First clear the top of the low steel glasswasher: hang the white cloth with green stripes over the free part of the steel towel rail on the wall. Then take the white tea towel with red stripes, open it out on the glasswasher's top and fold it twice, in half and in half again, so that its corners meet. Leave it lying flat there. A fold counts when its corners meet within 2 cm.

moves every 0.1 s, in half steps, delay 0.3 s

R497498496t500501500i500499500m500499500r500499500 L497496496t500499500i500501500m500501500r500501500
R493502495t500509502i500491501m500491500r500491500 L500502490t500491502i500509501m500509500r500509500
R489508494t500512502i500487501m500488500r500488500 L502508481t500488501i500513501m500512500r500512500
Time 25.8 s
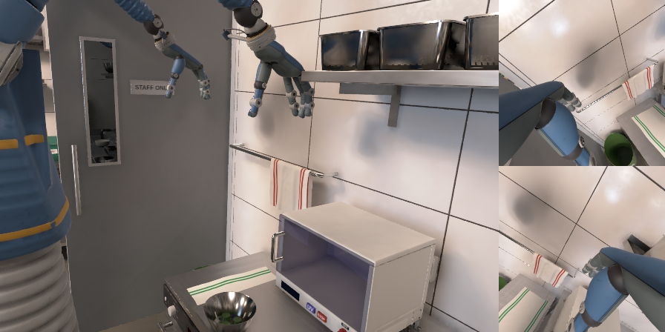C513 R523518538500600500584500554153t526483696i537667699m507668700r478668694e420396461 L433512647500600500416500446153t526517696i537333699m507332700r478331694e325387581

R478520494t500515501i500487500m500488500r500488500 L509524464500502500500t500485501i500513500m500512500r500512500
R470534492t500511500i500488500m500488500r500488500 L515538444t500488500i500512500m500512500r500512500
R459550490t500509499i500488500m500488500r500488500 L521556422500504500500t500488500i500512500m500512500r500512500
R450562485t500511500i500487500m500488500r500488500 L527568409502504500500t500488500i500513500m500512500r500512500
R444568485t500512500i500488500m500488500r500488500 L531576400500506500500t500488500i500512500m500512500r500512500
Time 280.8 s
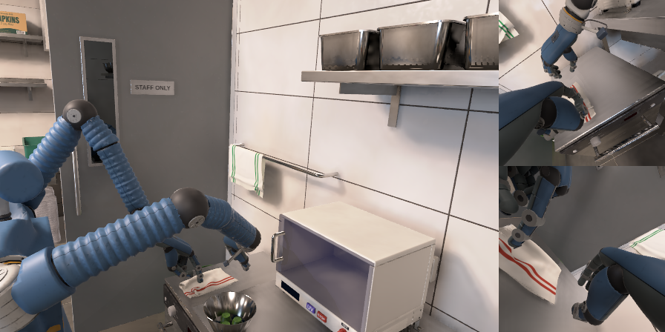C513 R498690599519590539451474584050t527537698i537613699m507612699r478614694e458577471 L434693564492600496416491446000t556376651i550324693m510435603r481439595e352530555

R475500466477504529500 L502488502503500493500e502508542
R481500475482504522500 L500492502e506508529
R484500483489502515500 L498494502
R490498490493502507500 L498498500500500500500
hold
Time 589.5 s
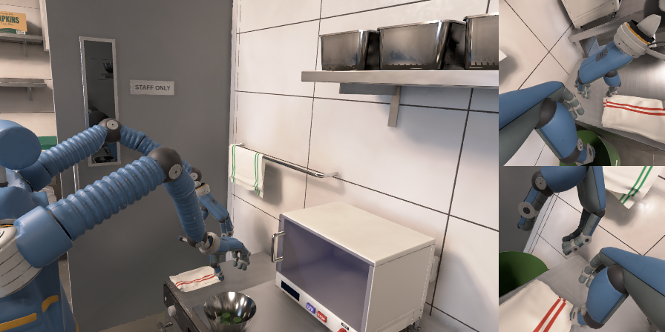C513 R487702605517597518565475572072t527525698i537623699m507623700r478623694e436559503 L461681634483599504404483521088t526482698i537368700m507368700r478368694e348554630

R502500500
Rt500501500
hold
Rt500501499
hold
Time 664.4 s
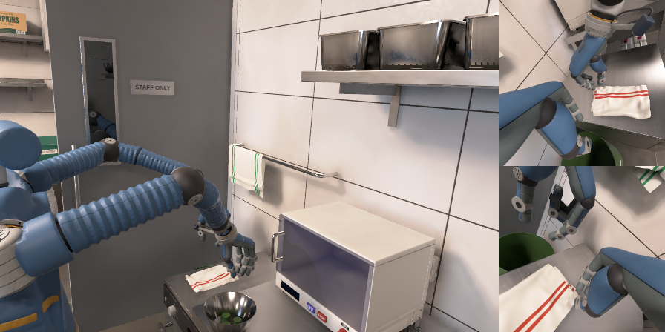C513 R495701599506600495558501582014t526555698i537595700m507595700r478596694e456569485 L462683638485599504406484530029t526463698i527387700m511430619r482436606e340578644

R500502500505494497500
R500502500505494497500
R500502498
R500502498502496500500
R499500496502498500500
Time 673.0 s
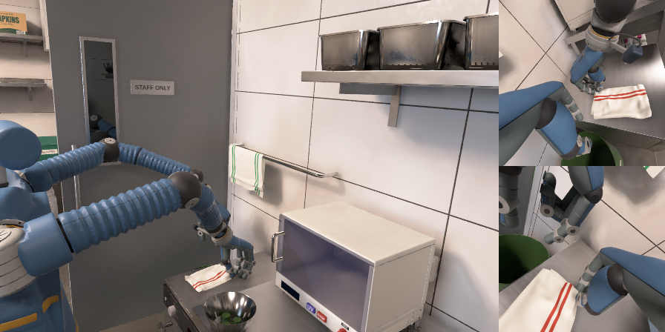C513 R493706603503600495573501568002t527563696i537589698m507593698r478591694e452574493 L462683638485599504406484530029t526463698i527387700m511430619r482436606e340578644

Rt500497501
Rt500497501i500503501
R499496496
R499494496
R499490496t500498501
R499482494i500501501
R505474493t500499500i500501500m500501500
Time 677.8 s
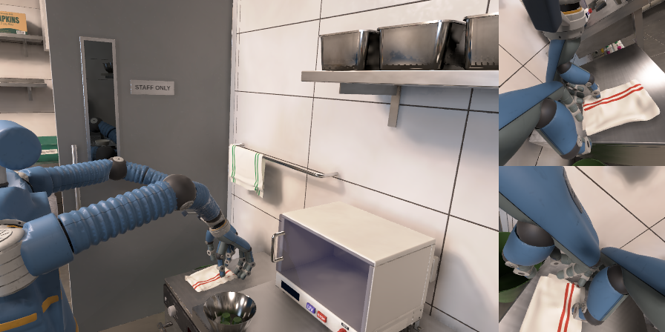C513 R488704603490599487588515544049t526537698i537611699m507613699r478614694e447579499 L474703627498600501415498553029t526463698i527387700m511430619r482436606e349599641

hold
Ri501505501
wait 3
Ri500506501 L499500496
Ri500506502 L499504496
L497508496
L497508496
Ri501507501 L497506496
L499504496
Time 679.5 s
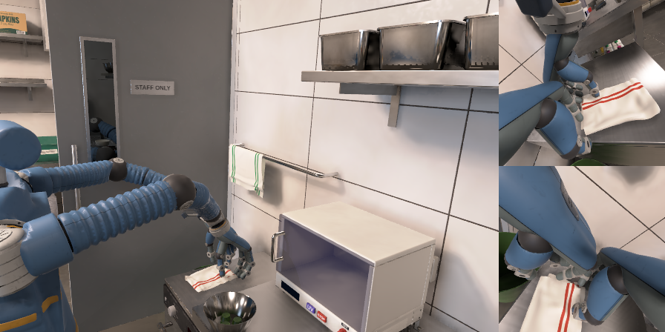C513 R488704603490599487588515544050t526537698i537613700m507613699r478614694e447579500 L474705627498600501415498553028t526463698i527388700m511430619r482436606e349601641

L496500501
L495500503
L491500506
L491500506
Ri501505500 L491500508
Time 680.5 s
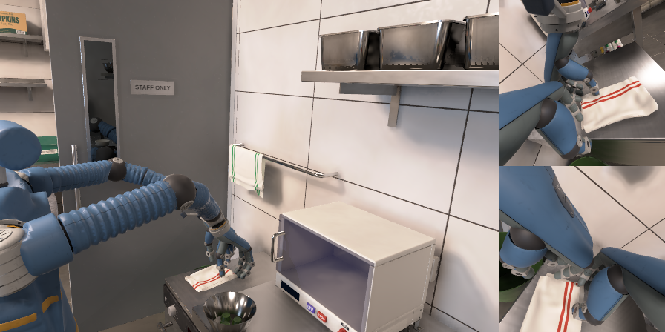C513 R488704603490599487588515544050t526537698i537614699m507613699r478614694e447579500 L473705629499600501415499553029t526463698i527387700m511430619r482436606e347601642

L493500505
hold
hold
Ri500503501
hold
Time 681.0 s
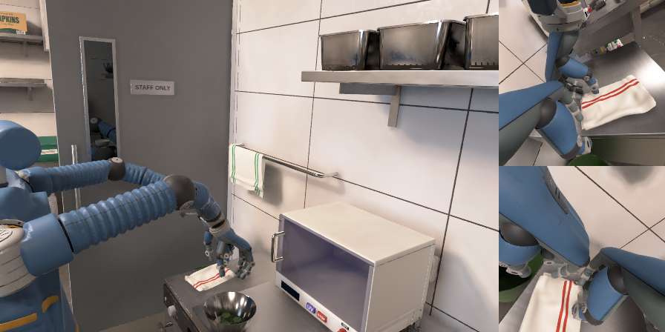C513 R488704603490599487588515544050t526537698i537614699m507613699r478614694e447579500 L471705630499600501415499553029t526463698i527387700m511430619r482436606e346601642

R499496496500500500500
R499494496 Li500501501
R497490495498500502500
R492480491i500501500 L496500499
R487470484i500499500
R474462473i500497499
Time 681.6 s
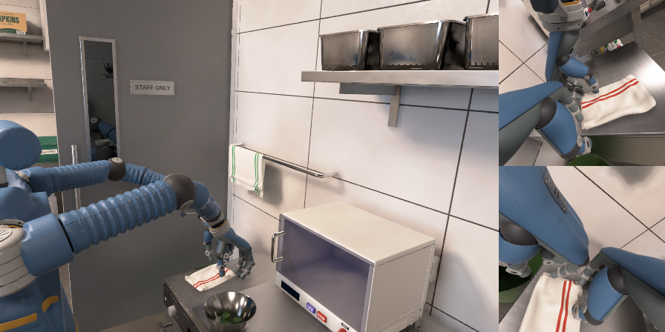C513 R488704603490599487588515544052t526537698i537616700m507613699r478614694e447578499 L471705630499600500415499553028t526463698i527387700m511430619r482436606e346600642

R466464464 Li500500499
R464470464
R472478471i500499500
R484486483
R494492491 Li499500500
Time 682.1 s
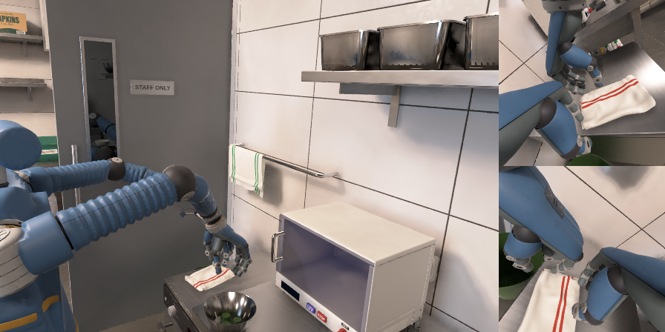C513 R482697598490599487588515544050t526537698i537613699m507613699r478614694e448568495 L471705630499600500415499553028t526463698i527388700m511430619r482436606e346600643

hold
hold
Ri500501500
Rt500493502i499510503m500492496r500497499
Rt500476503i496527503m501473477r501477487
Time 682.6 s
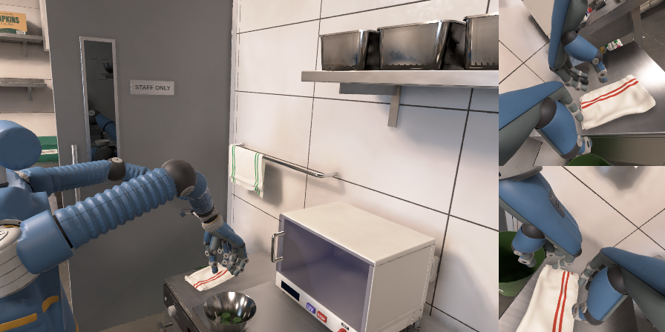C513 R481696596489598486588516544050t526537698i537613700m507613699r478614694e448566494 L471705630499600500415499553028t526463698i527388700m511430619r482436606e346600642

Rt501464502i492542500m502463451r502454458
Rt501462498i491540495m503470437r503456429 Li499499500
Rt501472496i494525494m502487450r502478436
Rt500482496m501495478r502496465
Rm501499491r501499489
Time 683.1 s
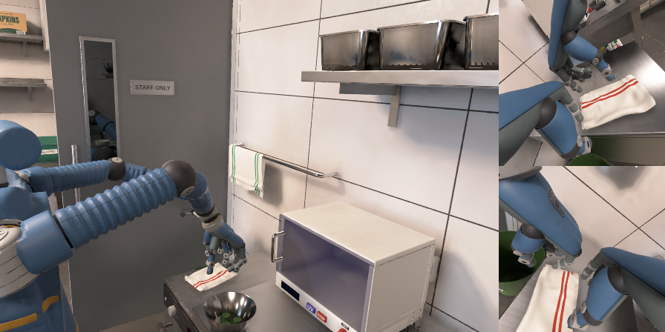C513 R481696596489598486588516544088t527500700i529657701m509573647r480566647e448566494 L471705630499600501415499553028t526463698i527388700m511430619r482436606e346600642

Rm500500495r500502493
Rm500501496
hold
hold
hold
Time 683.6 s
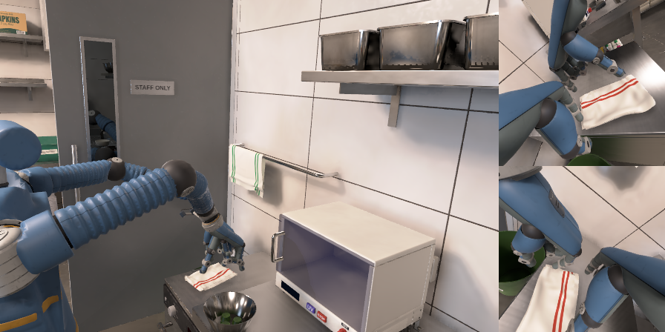C513 R480696596489598486588516544110t527482696i527667697m510570620r482564607e448566494 L471705630499600501415499553028t526463698i527388700m511430619r482436606e346600642

Li499499501
hold
hold
hold
hold
hold
hold
Li499499499
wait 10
Li499499501
hold
hold
hold
hold
hold
Li499500500
hold
hold
Li500500499
hold
hold
hold
hold
hold
Li499500501
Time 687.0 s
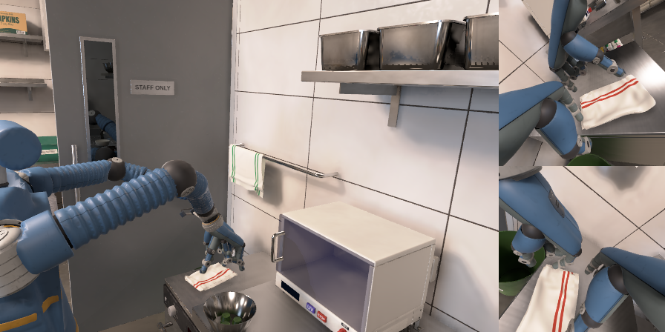C513 R480696596489598486588516544110t527482696i527667697m510570620r482565606e448566494 L471705630499600501415499553029t526463698i527387700m511430619r482436606e346600642

hold
hold
hold
hold
hold
hold
hold
hold
hold
hold
hold
Li500500499
hold
hold
hold
hold
hold
Li499500501
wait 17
Li499499499
hold
hold
hold
hold
hold
hold
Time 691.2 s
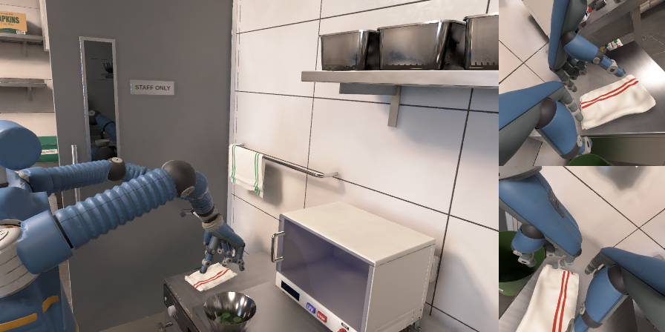C513 R480696596489598486588516544110t527482696i527667697m510570620r482565606e448566494 L471705630499600501415499553028t526463698i527387700m511430619r482436606e346600642

Li499500501
hold
hold
hold
hold
hold
hold
hold
hold
hold
hold
hold
hold
hold
hold
hold
hold
hold
hold
hold
hold
Li500499499
hold
hold
hold
Li499500501
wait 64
Li500501500
hold
hold
hold
hold
hold
hold
Li499500500
hold
hold
hold
hold
hold
hold
hold
hold
hold
hold
hold
hold
hold
Li499499500
hold
hold
hold
hold
hold
hold
hold
hold
hold
hold
hold
hold
hold
hold
hold
hold
hold
hold
hold
hold
hold
hold
hold
hold
hold
hold
hold
hold
hold
hold
hold
hold
hold
hold
hold
hold
hold
hold
hold
Li499500500
Li499500500
Li499500500
Li499500500
Li499500500
Li500500501
Li500500501
Li499500500
Li499500499
Li500499499
hold
hold
hold
hold
hold
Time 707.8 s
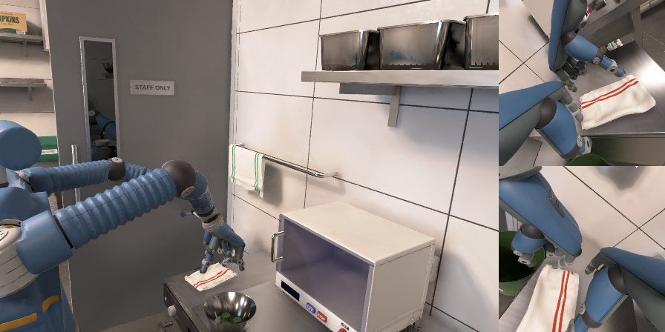C513 R480696596489598486588516544110t527482696i527667697m510570620r482565606e448566494 L471705630499600500415499553028t526463698i527387700m511430619r482436606e346600642

Li499500501
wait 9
Li499499499
hold
hold
hold
hold
hold
hold
Li499500501
R499496496502500500500
R497496495509498502500
R496496491516496507500
R495494485525494513500
R494492481532492518500
R494492479536492519500
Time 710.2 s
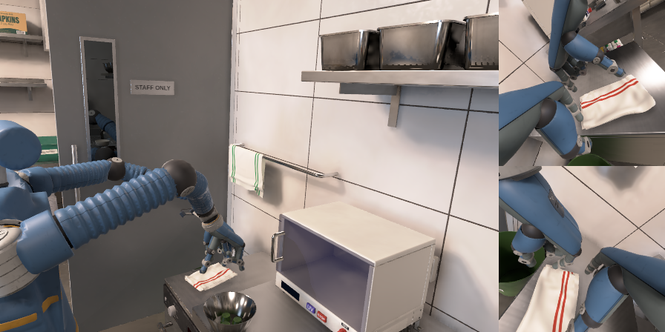C513 R480696596488599489588515545110t527482696i527667697m510570620r482565606e450565491 L471705630499600500415499553028t526463698i527387700m511430619r482436606e346600643

R492494479537492521500
R489498484535494520500
R482500489530494518500
R470506502521498512500
R462512512
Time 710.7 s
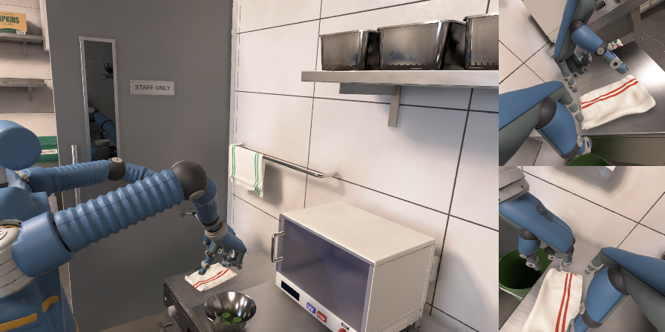C513 R478695594476596512583514555110t527482696i527667697m510570620r482565606e461564473 L471705630499600501415499553028t526463698i527387700m511430619r482436606e346600643

R458516516503500504500
R466520515 Li499499499
R477520507
R488514502
R495506497
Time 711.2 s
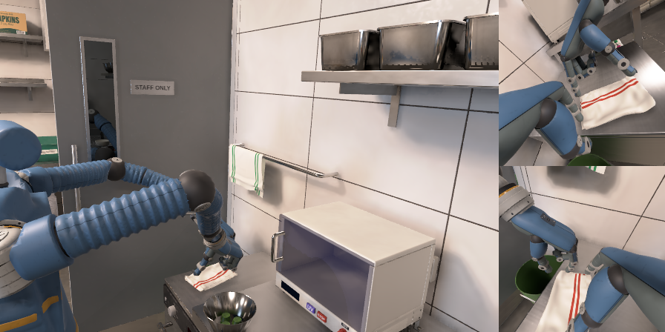C513 R471698597469592522581513558110t527482696i527667697m510570620r482565606e464568471 L471705630499600500415499553028t526463698i527387700m511430619r482436606e346600643

hold
hold
hold
Li499499501
hold
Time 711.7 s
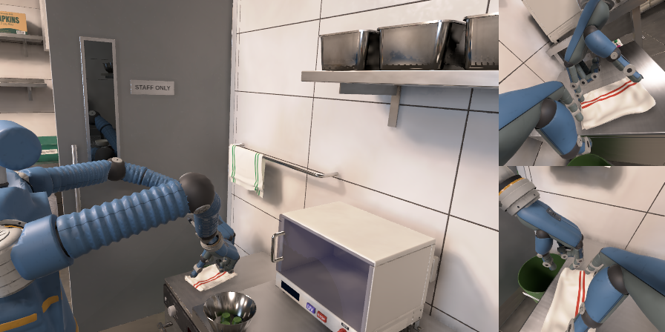C513 R469700597469592523581513558110t527482696i527667697m510570620r482565606e464570472 L471705630499600501415499553029t526463698i527387700m511430619r482436606e346600642

R497500496
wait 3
Li499500500
hold
hold
L498502498
hold
Li500501500
L498504498
hold
hold
Li499500500
Li499499500
hold
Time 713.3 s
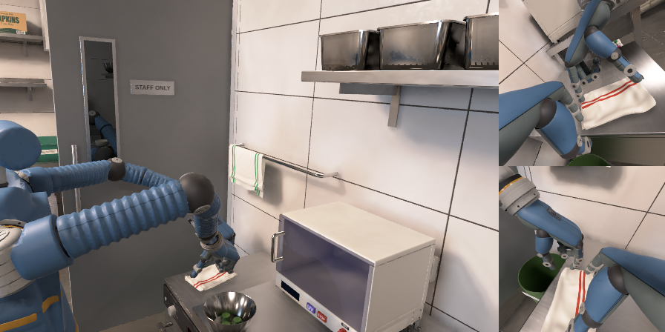C513 R469700597469592522581513558110t527482696i527667697m510570620r482565606e464570472 L471705630499600500415499553028t526463698i527388700m511430619r482436606e346601642

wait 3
R497502496
R499506494
R499508494
hold
hold
R497496496
Li499499500
R497498496
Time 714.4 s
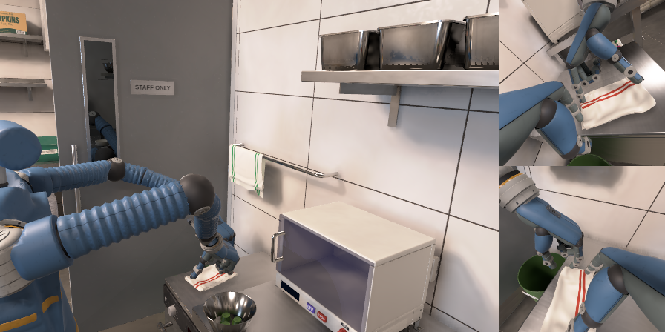C513 R469702597469592523581513558110t527482696i527667697m510570620r482565606e464571472 L471705630499600500415499553028t526463698i527388700m511430619r482436606e346601643

R499500496 Li499498500
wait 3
R501498494
R504500491 L498504498
R506500491
R506498491
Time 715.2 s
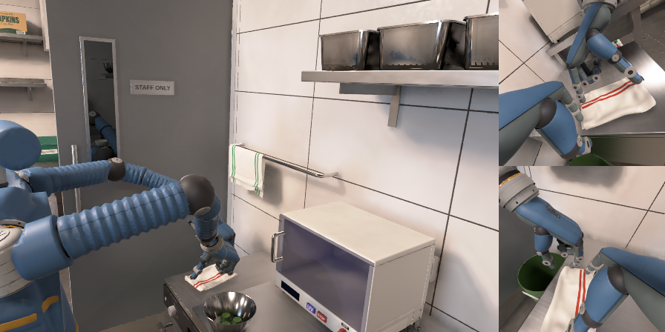C513 R469702597469592522581513558110t527482696i527667697m510570620r482565606e464571472 L471705630499600500415499553029t526463698i527387700m511430619r482436606e346601643

R506498491
R506498491 L495504497
R506500491 Li499498501
R506500491
R504498491
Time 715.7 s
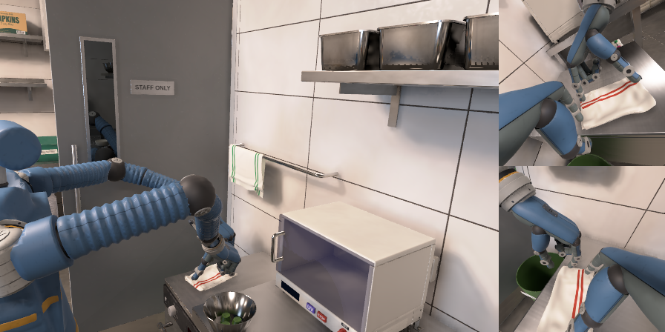C513 R471702596469592522581513558110t527482696i527667697m510570620r482565606e465571471 L471705630499600500415499553028t526463698i527387699m511430619r482436606e346601642

R504498491
hold
hold
hold
hold
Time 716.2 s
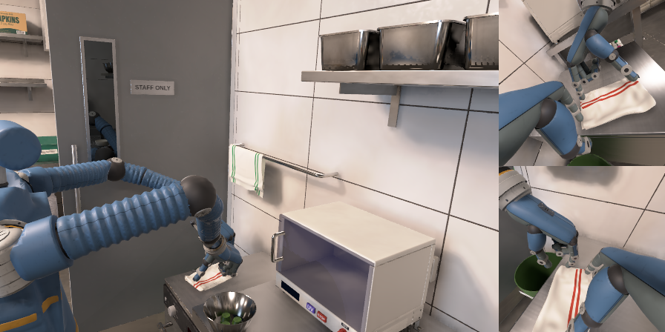C513 R473702594469592522581513558110t527482696i527667697m510570620r482565606e465571470 L471705630499600500415499553028t526463698i527387700m511430619r482436606e346601643

hold
hold
hold
hold
hold
hold
hold
Li499498500
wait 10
R497492496
R497488496
R496484499
R490484502
R483488507
R478494513
R482504510
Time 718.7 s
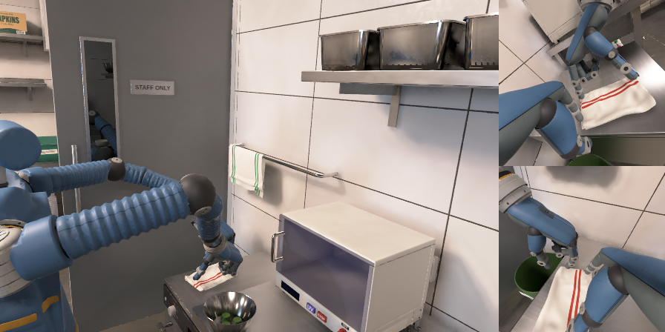C513 R472700595469592523581513558110t527482696i527667697m510570620r482565606e465569470 L471705630499600500415499553029t526463698i527387700m511430619r482436606e346601643

R489510506
R496512499
R497510496
hold
hold
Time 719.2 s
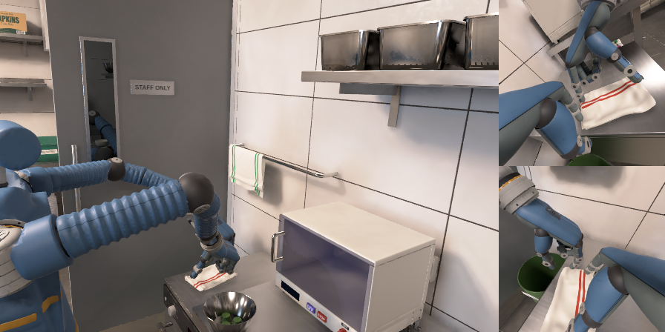C513 R469701597469592522581513558110t527482696i527667697m510570620r482565606e464570473 L471705630499600500415499553029t526463698i527387700m511430619r482436606e346601643

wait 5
R497500496
hold
hold
R499500496
hold
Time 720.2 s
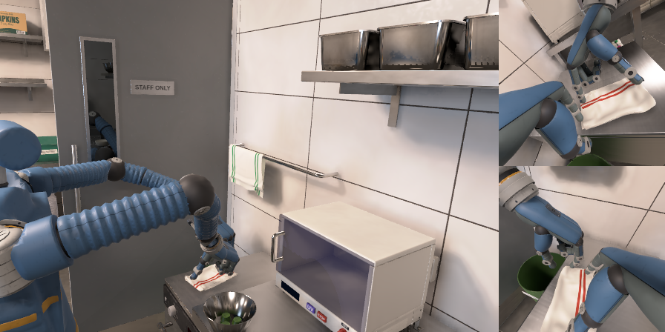C513 R469702597469592522581513558110t527482696i527667697m510570620r482565606e464571473 L471705630499600500415499553029t526463698i527387700m511430619r482436606e346601643

hold
Li500499500
R497498496
hold
hold
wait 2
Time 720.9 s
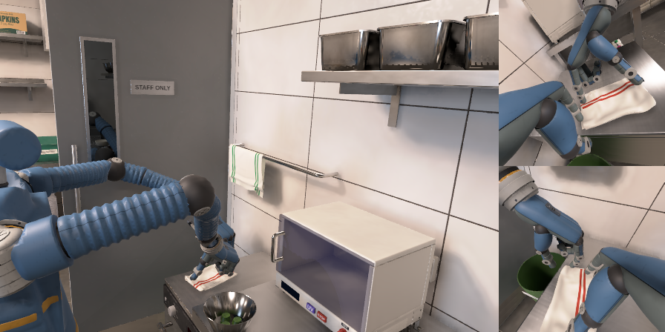C513 R469703597469592523581513558110t527482696i527667697m510570620r482565606e464571473 L471705630499600500415499553028t526463698i527387700m511430619r482436606e346601643

hold
R499500496
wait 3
R497500496
hold
Li499499501
Ri500499500
hold
Li499498500
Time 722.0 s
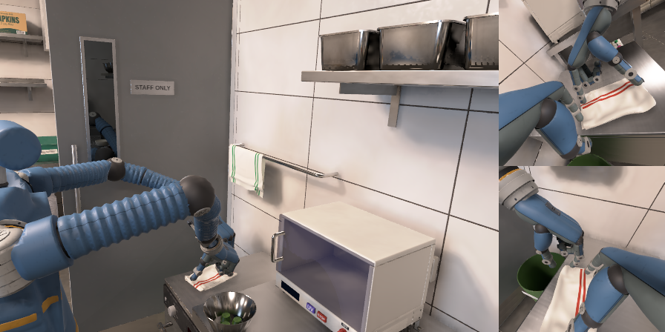C513 R469703597469592523581513558110t527482696i527667697m510570620r482565606e464572473 L471705630499600500415499553029t526463698i527387700m511430619r482436606e346601643

Ri500498501
Ri500496501
Ri500494502
Ri500493502
R501500494i500493502
R504500491i501493502
R506500489
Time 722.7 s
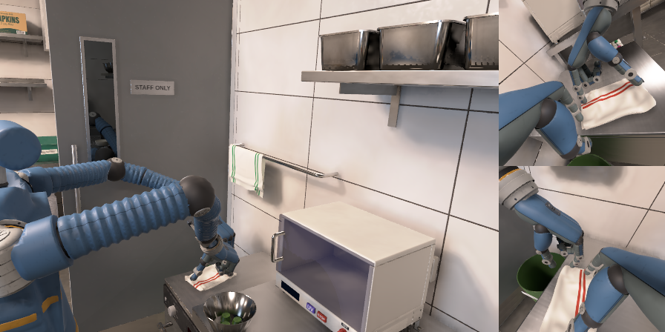C513 R469703597469592523581512558108t527482696i527663698m510570620r482565606e464572473 L471705630499600500415499553028t526463698i527387700m511430619r482436606e346601643

R506500489i500495501
R506502489
R506500491
R506500489i499498500 L498504498
R506500489i498498500
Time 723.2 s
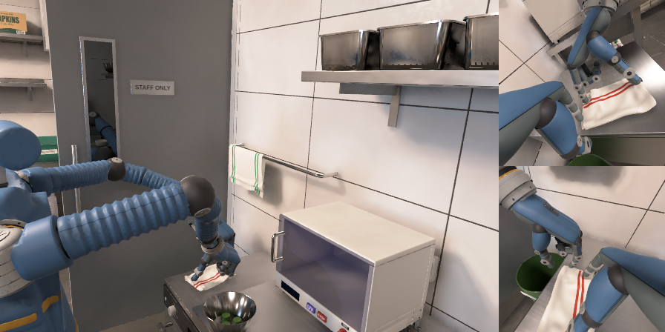C513 R470703597470592523581512558104t527482696i528655700m510570620r482565606e464572472 L471705630499600500415499553029t526463698i527387700m511430619r482436606e346601643

R506502489
R506500491
Ri498499500
hold
R499502494i499499500
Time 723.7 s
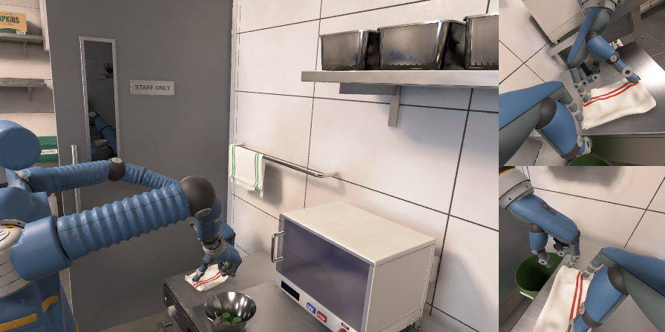C513 R472703595469592523580512558103t527482696i528653701m510570620r482565606e465572471 L471705630499600500415499553029t526463698i527387700m511430619r482436606e346601642

hold
Li499499500
Ri499499501
hold
Ri499499500 Li499500500
Ri499501499
Ri499502499
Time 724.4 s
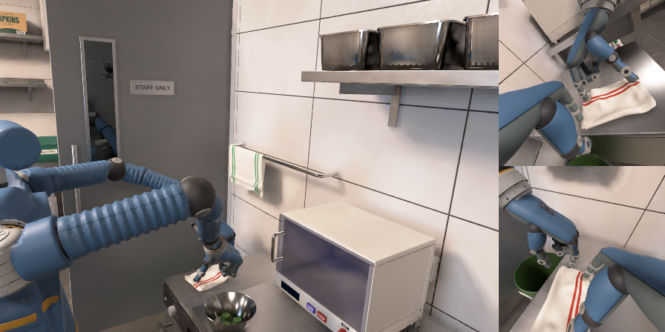C513 R473703595470592523580512558102t527482696i527651701m510570620r482565606e465572471 L471705630499600500415499553029t526463698i527387700m511430619r482436606e346601642

Ri499503499
hold
hold
hold
hold
Ri499500500
hold
Li500501500
hold
Ri499500500
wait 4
R499500496
R504500497
